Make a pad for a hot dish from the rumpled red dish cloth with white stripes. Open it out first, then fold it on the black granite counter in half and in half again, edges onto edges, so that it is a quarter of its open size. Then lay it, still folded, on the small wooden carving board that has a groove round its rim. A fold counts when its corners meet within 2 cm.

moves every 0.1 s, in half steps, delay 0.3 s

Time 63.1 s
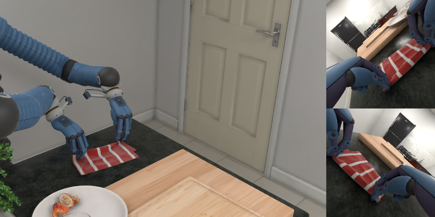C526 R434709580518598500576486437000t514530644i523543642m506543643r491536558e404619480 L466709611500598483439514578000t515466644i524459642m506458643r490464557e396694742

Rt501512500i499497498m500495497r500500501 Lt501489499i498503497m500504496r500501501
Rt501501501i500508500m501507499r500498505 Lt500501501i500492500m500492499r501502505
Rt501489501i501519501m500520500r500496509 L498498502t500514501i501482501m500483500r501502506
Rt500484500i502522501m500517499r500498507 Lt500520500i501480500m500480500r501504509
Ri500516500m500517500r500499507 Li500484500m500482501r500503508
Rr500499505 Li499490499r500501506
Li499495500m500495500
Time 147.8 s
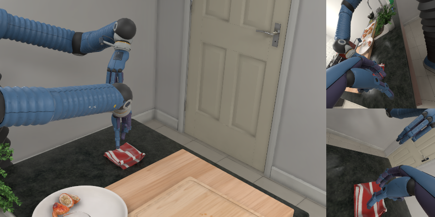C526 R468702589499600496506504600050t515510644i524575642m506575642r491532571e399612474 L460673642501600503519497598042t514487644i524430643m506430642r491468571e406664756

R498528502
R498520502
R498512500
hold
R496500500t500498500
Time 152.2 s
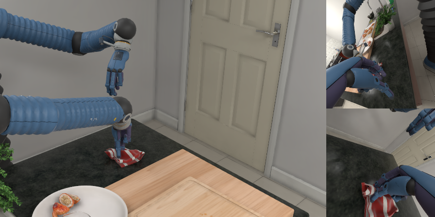C526 R468711589499600496507504600004t514525644i524544643m506545642r491533563e401616476 L460672642501600503519497598042t514487644i524430643m506430642r491468571e405664756

Rr500502498
hold
hold
hold
hold
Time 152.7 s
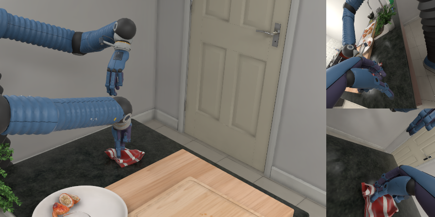C526 R468711589499600496507504600004t514525644i524544643m506545642r491536558e401616476 L460672642501600503519497598042t514487644i524430643m506430642r491468571e405664756

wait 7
R498496500
R500490500
R500480500500502500500
R500468498
R500460498500502500500e500482500 Le502504496
R500460500
R500468500
R498478500
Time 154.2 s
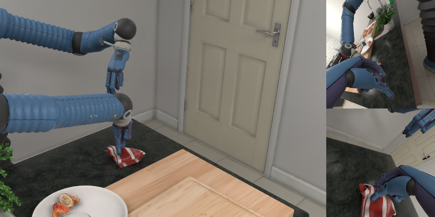C526 R469707589499600496508504600004t514525644i524544643m506545642r491536558e400615475 L460673642501600503519497598042t514487644i524430643m506430642r491468571e405664756

R498486500500502500500
hold
hold
hold
hold
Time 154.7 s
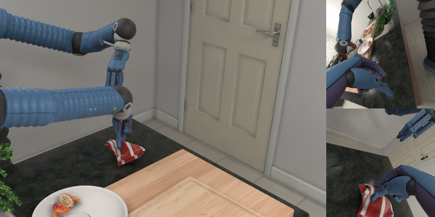C526 R469701588499600496509504600004t514525644i524544643m506545642r491536558e399611474 L460672642501600503519497598042t514487644i524430643m506430642r491468571e405664756

R498496500
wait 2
R502484496
R505470490500504500500
R510450479500508500500e491476493
R514436469500512500500
R523426456498516500500
R532426441498522500500
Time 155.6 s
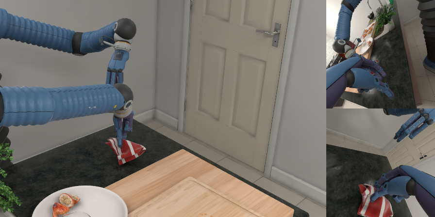C526 R471696586499600497512504599004t514525644i524544643m506545642r491536558e397609472 L460673642501600503519497598042t514487644i524430643m506430642r491468571e405664756

R539432429500526500500e468474472
R544442420500530500500e470474476
R548448416500532500500i497489495e472480478
R548454414498532500500e474488480
R549462412498534498500i496489495e477486484
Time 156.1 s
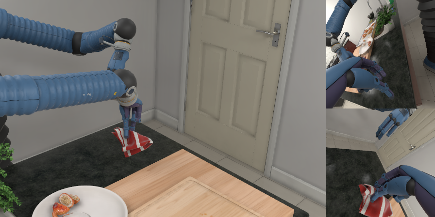C526 R480679569498600497532504595004t514526644i524544643m506545642r491536558e389601465 L460672642501600503519497598042t514487644i524430643m506430642r491468571e405664756

R549474410498534498500t502521499m500491495e481488487
R551486408498534500500e485498489
R553492406500536500500e491502493
R553498404500536498500e494502494
R551500406498536498500e498502498
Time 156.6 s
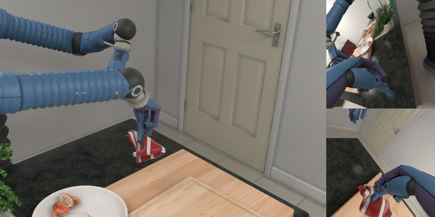C526 R492671547497600497557504582004t513526644i524544643m507545642r491536558e383598461 L460673642501600503519497598042t514487644i524430643m506430642r491468571e405665756

R551500406498536498500e506502504
R553498408498536498500e511500507
R553500406498536498500e513500509
R553500406498536500500m498491495e517502513
R553500406498536500500e521502516
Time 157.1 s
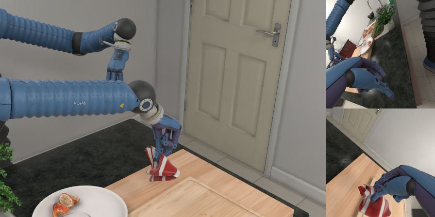C526 R508672519496600498583504556003t513526644i524543643m508545642r491536558e380597458 L460672642501600503519496598042t514487644i524430643m506430642r491468571e405664756

R553500408498536498500e523504518
R551500406498536498500e528502522
R551500408498534498500e536506527
R546498418498530498500e538506529
R539498431498528498500
